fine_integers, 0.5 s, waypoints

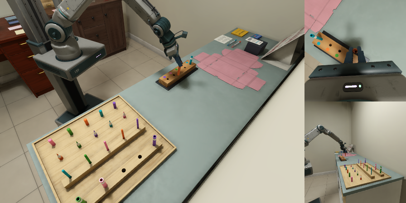R 740 183 153, 50 17 -85, 33 -94 0, 12. Camera 942 -566 657, -30 61 -73, 89 46 2
73985,18335,15348,-28968,-4920,-8263,1247

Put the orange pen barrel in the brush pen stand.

73509,31957,13771,-28380,-6314,-8115,0
